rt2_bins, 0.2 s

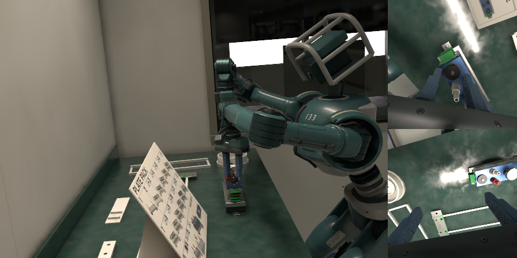R 379 -173 1038, 0 0 -100, 0 100 0, 110. L 384 80 917, 0 0 -100, 73 -69 0, 38. Base. Camera 461 1409 1365, 3 -98 -21, -100 -1 -8

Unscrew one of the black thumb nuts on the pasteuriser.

0 128 128 128 128 128 128 0 128 128 127 128 128 43 168 128 128 128
